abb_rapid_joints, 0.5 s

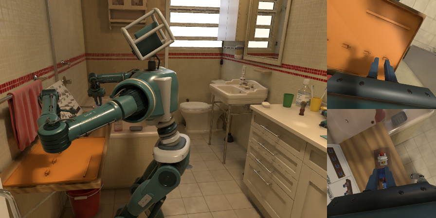R joints 85 52 -87 83 -113 97 112, 536 -396 128, 5 -36 -93, -99 -14 0, 19. L joints 68 60 -63 117 84 -102 82, 399 260 140, 0 0 -100, -46 89 0, 17. Torso joints 358. Base. Camera -258 1056 590, 20 -93 -30, -98 -21 2
T_ROB_R: MoveAbsJ [85.4,51.5,-86.8,82.8,-112.6,97.4,111.7], vmax, fine, tool0;
T_ROB_R: g_MoveTo 18.9;
T_ROB_L: MoveAbsJ [68.2,59.7,-62.8,117.3,84.2,-102.1,81.8], vmax, fine, tool0;
T_ROB_L: g_MoveTo 16.8;
Set_torso [357.7];
Set_base [0.0,0.0,0.0];

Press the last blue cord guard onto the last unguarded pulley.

T_ROB_R: MoveAbsJ [82.9,52.5,-87.2,81.0,-113.5,94.8,112.8], vmax, fine, tool0;
T_ROB_R: g_MoveTo 9.8;
Set_base [0.1,-0.1,0.0];
